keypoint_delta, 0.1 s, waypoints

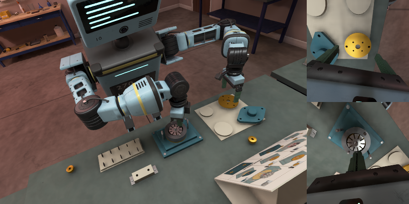R 23 564 469, 0 100 0, 24 0 97, 2. L 297 598 661, 0 100 0, -17 0 99, 110. Base. Camera 676, -11 67 74, 99 16 0

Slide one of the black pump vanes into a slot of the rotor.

R500516500500500505498500496 L499499500 B500500500
